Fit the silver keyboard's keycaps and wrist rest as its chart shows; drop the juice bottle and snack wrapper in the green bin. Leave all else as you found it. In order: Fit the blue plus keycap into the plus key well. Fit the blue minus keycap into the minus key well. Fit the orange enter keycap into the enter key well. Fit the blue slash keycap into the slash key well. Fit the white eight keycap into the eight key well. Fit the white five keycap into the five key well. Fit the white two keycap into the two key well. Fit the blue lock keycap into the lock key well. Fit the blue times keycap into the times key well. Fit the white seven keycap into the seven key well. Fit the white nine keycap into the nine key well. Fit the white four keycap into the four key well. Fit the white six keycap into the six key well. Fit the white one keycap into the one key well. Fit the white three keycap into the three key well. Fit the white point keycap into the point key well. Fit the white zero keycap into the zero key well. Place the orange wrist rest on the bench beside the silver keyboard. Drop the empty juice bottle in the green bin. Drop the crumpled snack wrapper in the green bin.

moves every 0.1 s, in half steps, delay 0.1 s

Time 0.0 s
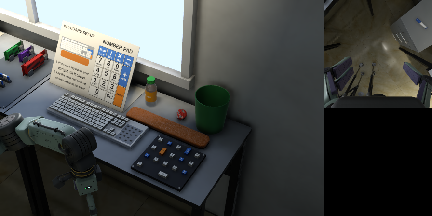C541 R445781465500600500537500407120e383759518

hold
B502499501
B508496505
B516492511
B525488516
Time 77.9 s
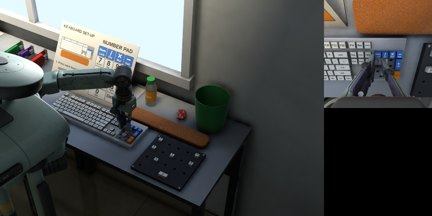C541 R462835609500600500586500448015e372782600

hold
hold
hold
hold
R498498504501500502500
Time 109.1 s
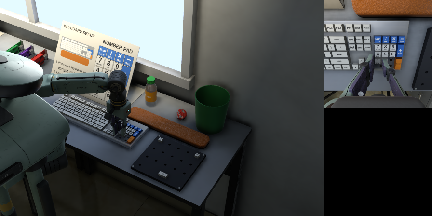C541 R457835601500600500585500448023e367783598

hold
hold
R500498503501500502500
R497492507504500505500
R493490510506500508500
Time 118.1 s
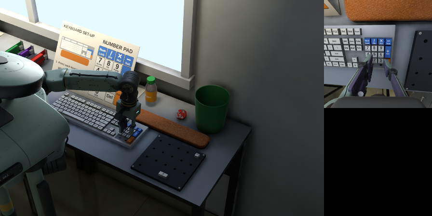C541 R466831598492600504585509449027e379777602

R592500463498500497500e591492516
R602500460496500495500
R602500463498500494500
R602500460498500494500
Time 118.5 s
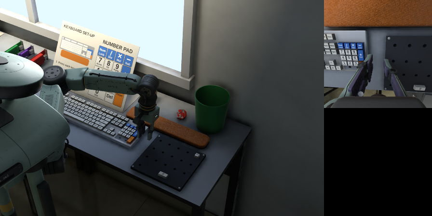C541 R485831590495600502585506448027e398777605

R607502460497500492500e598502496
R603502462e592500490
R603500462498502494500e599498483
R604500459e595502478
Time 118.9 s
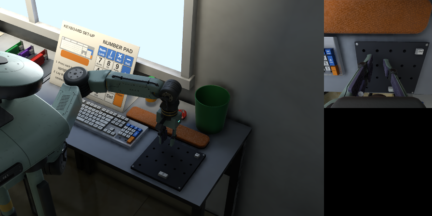C541 R505831583498600501586502448027e419777605

R602500460e595498471
R597504464
R580514471
R554524483
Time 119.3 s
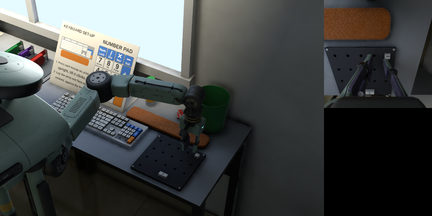C541 R529831573499600500585501448027e441777598

R529528492
R508524497
R498514501
R498506501
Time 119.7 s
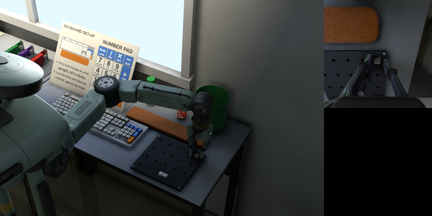C541 R534837571499600500585501448027e448780595

hold
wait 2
R500502503
R499506506
R499506506
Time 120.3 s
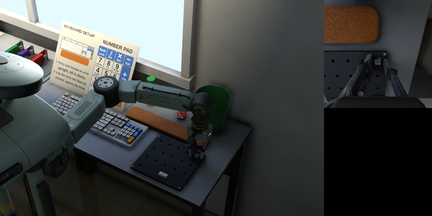C541 R534837572500600500585500448027e447781595

hold
hold
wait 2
R500500500500498500484
hold
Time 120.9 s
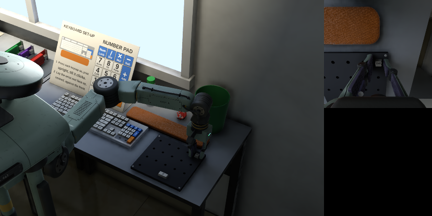C541 R534838572500600500585500448027e447781595

hold
hold
hold
hold
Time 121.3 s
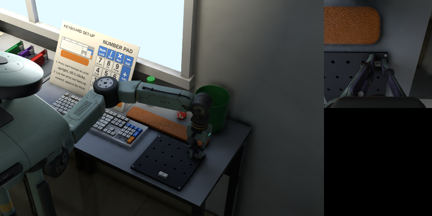C541 R534838572500600500586500448016e447781595

R500494500500502500494
R500484500
R491472501e488480504
R472464506e475476510
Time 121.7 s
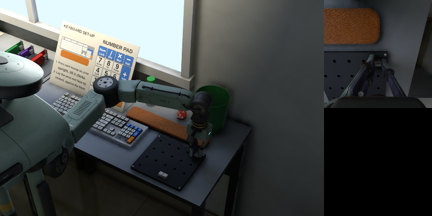C541 R534836572500600500585500448016e447781595

R446468514e449480522
R420484526e420496533
R403496533e404498535
R397502532
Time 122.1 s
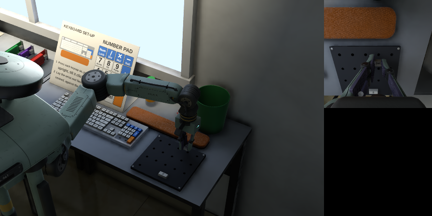C541 R521831576501600501585500448016e437777600

R393502530
R392502531
R392500531e389502511
R392498531e389502504
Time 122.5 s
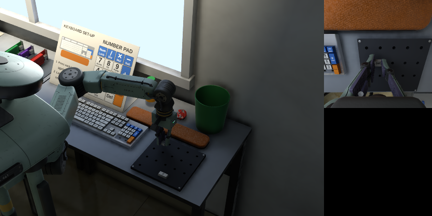C541 R498831583501600501585500448016e414778605

R394496527e389504497
R392498529e386506489
R396504526e393506481
R406508524e402508477
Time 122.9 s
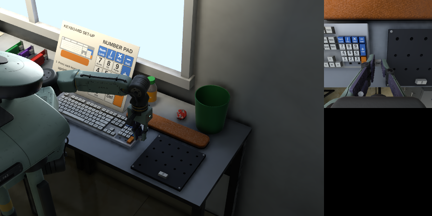C541 R476830589501600501585500448016e390779605

R430514519
R459518512
R485516506
R495508504
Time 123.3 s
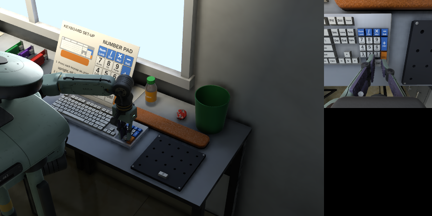C541 R463833592500600500585500448016e374782601

hold
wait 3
R500502500
R500504500
hold
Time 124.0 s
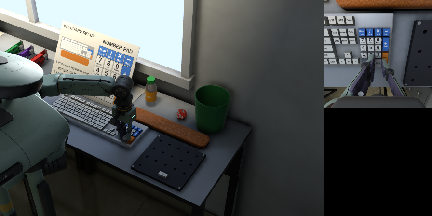C541 R463834593500600500585500448016e373782600

hold
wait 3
R500500500500498500515
R500500500500498500511
hold
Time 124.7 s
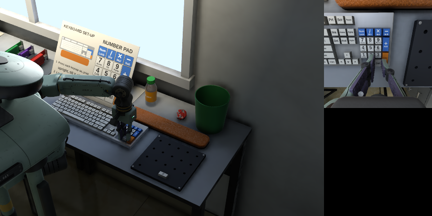C541 R463834593500600500585500448016e373782600

hold
hold
hold
R498498501
R496492501504500505500
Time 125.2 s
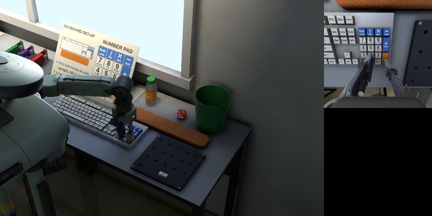C541 R463834593500600500586500448027e373782600

R491490504504500509500
R484494509505500511500
R483504510506500508500
R492514506
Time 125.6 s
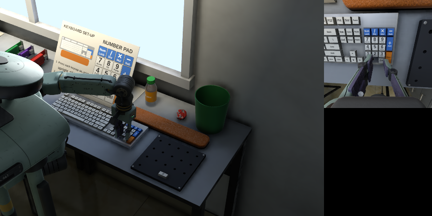C541 R460833594494600504585507449027e374780601

R498506501
R501486502
R501478502
hold
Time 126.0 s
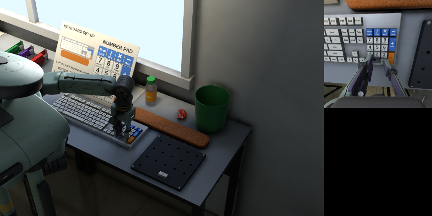C541 R460832595493600505585508449027e374779601

R500496500
hold
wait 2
R507498493500500500520
R518496480
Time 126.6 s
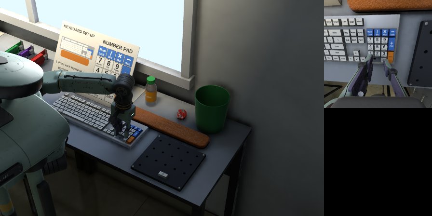C541 R460831594493600505585508449027e374778601

R535496460e541490512
R551496441499500498500e556488516
R560498429496500495500e571496516
R567500419495502494500e578498515
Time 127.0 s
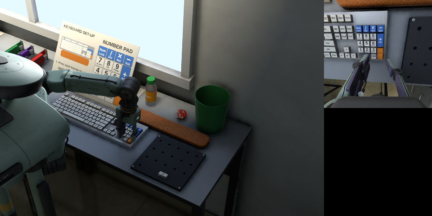C541 R466830587493600504585508449047e382777603

R569500418495500494500e583496512
R566498417495500494500
R569496418495500494500
R572496416496500495500
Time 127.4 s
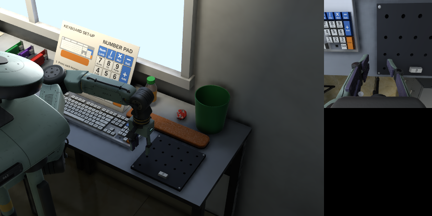C541 R481830569497600502585503448047e400776605

R570502420498500497500e602492490
R564510421e600494484
R550522439e574500486
R532532462e549514489
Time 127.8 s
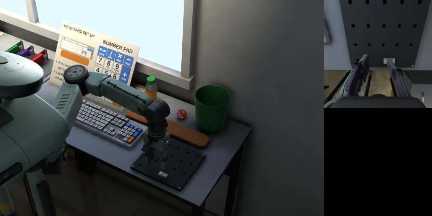C541 R496831552499600500585501448047e423775604

R517534483e522516496
R506526498
R501516502
hold
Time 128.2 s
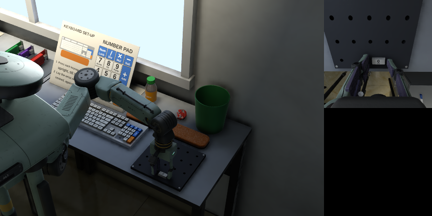C541 R500837547499600500586501448047e429777602

R500500500
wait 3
R500498500
R502496499
hold
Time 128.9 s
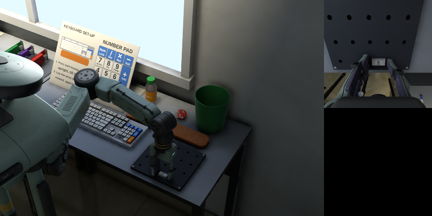C541 R500838547500600500585500448047e429777602

hold
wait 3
R500500500500500500484
hold
hold
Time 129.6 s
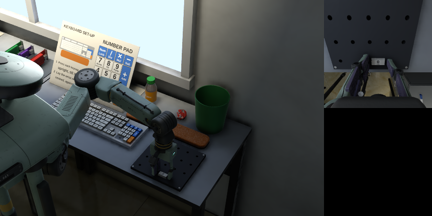C541 R500837547500600500585500448047e429777602

hold
hold
hold
R500494500500500500495
R498484501
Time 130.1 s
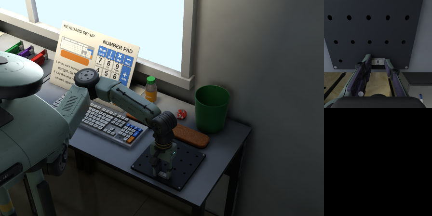C541 R500837547500600500585500448035e429777602

R491476511
R476472528
R456474549
R437484570
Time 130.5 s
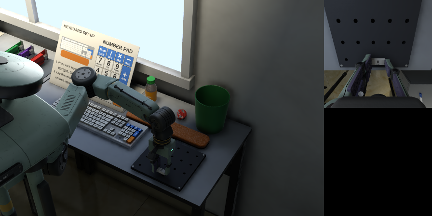C541 R498833549500600500585500448035e426776603

R427494580e388502512
R421498585
R423498585
R425500587
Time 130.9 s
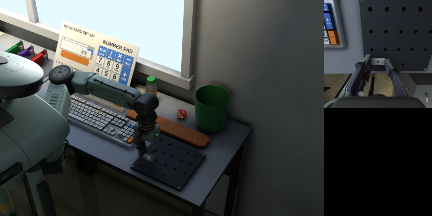C541 R483830565501600500585499448035e402777606

R427502587e397510484
R428504584e405506478
R430506580e412508475
R434508575
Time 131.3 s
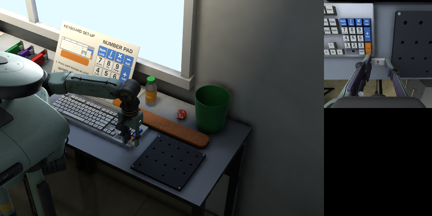C541 R468831584500600499585499448035e380780602

R451510555
R472516533
R486516515
R496508505
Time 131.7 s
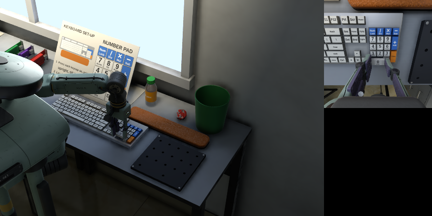C541 R457832595500600499585499448035e367783598

hold
hold
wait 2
R502500499
R503502498
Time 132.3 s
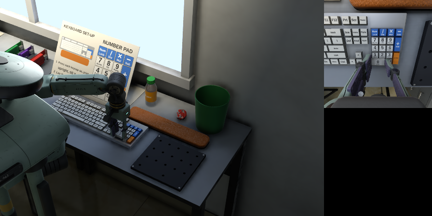C541 R456834597500600500585500448035e367783598

hold
hold
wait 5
R500500500500500500515
R500500500500500500512
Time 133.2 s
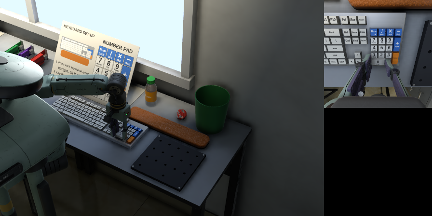C541 R457834596500600500585500448035e367784598

hold
hold
hold
hold
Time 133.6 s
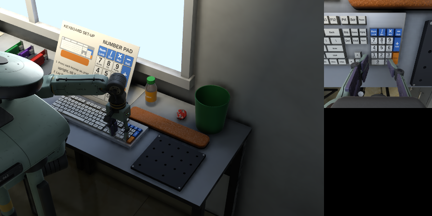C541 R457834596500600500585500448050e367784598

R498498501501500502500
R495492504504500505500
R486490508506500508500
R472494516505500511500
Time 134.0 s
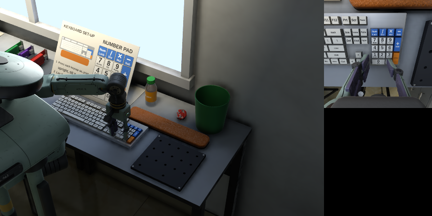C541 R456834596499600500585501448047e367783598

R473504517504500509500
R484514509504500505500
R497506502
R500484500
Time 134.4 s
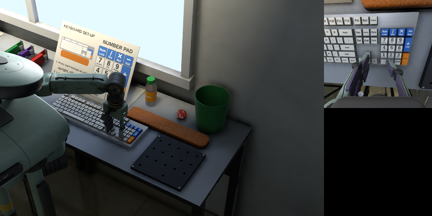C541 R452834599493600504585508448047e366781597

R500478500
R500486500
hold
hold
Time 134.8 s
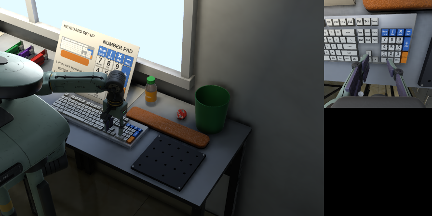C541 R451831599493600505585509448047e366780597

hold
hold
R512496503500498500539
R527494507500494500500e525490511
R551494515499476498500e546486519
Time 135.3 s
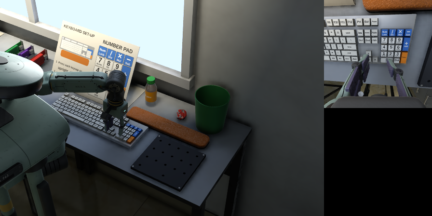C541 R452831600492600505585509449047e367779598

R567496521500456497500e564488523
R574498523502442496500e572486522
R571500523502438496500
R567496521502436496500
